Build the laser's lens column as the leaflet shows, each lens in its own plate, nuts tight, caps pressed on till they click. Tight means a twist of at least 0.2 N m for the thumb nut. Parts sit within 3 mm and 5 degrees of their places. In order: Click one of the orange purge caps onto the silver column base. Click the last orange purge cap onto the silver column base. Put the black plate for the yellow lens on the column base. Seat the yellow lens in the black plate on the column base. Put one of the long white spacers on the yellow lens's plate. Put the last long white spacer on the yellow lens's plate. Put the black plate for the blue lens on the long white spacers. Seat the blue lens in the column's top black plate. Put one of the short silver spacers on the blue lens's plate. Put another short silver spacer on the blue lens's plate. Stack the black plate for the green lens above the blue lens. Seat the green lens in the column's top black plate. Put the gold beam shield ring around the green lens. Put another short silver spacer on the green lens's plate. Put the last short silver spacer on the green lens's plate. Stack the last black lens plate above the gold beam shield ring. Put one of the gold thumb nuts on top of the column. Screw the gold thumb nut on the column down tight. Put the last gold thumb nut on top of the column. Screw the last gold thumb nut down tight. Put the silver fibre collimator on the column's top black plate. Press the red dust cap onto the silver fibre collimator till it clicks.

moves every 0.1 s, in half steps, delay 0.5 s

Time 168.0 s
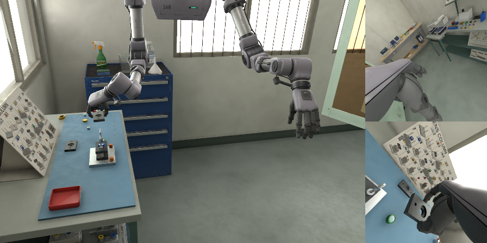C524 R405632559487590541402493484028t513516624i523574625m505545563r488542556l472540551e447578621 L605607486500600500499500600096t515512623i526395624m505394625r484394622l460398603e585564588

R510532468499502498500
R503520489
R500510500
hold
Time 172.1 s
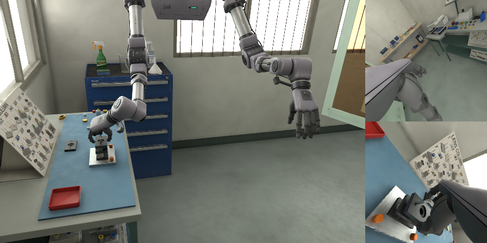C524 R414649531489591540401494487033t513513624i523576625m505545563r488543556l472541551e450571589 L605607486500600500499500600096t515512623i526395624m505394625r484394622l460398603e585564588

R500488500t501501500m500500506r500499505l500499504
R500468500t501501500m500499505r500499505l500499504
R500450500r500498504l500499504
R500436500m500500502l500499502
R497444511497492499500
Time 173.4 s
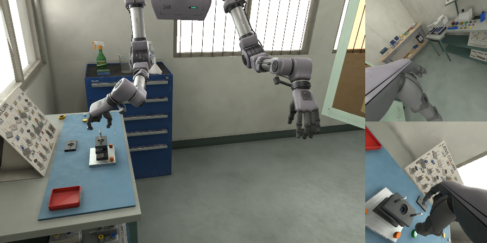C524 R412637541486594530404495472037t515511624i524581625m505544574r489540566l473538559e451577614 L605607486500600500499500600096t515512623i526395624m505394625r484394622l460398603e585564588

R484548564486476492500
R488532545491482494500
R494516520495492496500
hold
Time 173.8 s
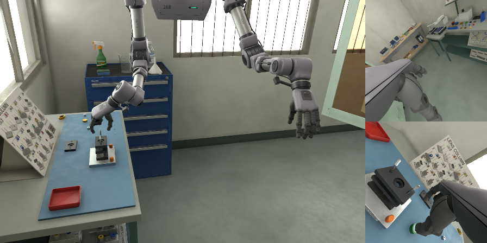C524 R407652560486598515413495451037t515511624i524581625m505544574r489540566l473538559e445577638 L605607486500600500499500600096t515512623i526395624m505394625r484394622l460398603e585564588

hold
R501500502
hold
hold
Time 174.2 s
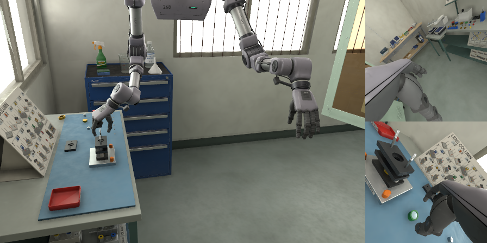C524 R405657567488599508418495443037t515511624i524581625m505544574r489540566l473538559e440574650 L605607486500600500499500600096t515512623i526395624m505394625r484394622l460398603e585564588

hold
R500518500t500503500i500497500
R500538500t500504500i499495500
R499546498t500504500
R499542498t500504500i500496500
R500526500t500503500
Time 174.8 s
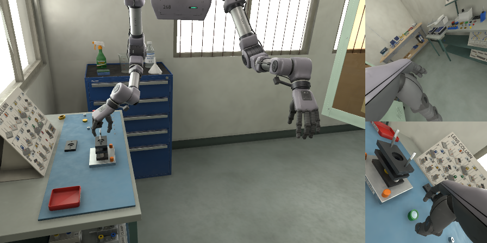C524 R405657567488599508418495443037t515511624i524581625m505544574r489540566l473538559e440574650 L605607486500600500499500600096t515512623i526395624m505394625r484394622l460398603e585564588

Ri500497500
R500502500t500510498i499489498m500500498r500500499l500500499
Rt500501500i500500501m500500501r500500501l500500501
R500500500i500503500m500500501
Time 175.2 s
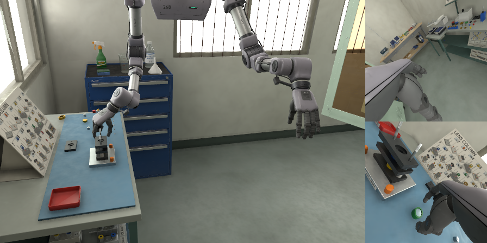C524 R405665567488599508418495443031t515514624i523577625m505544574r489540566l473538559e439575645 L605607486500600500499500600096t515512623i526395624m505394625r484394622l460398603e585564588

Rt500498501i500502501m500500501r500500501l500500501
Rt500504500i499495500
Ri500495500
Rt500506500i499495500
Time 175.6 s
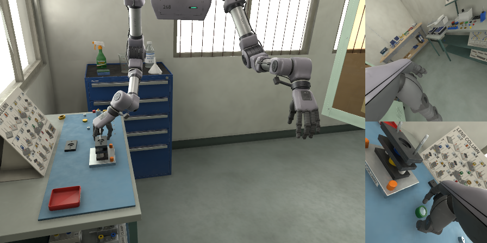C524 R405667567488599508418495443020t515522624i522569625m505544573r489540565l473537559e439576645 L605607486500600500499500600096t515512623i526395624m505394625r484394622l460398603e585564588

Rt500504500i499495500
Rt500504500i500495500
Rt500504500i500494500
Rt500501500i500498500
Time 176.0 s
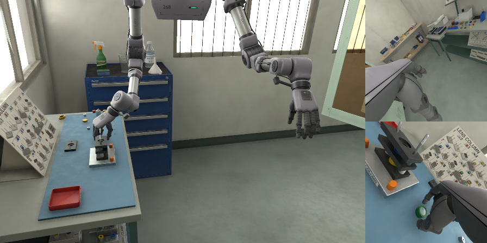C524 R405667567488599508418495443021t515521624i523570626m505544574r489540566l473538560e439576645 L605607486500600500499500600096t515512623i526395624m505394625r484394622l460398603e585564588

Rt501505499i500494498m500500499r500500499l500500499
Rt501511497i499489496m500500497r500500497l500500497
Rt502515496i499486495
Rm500500497r500500497
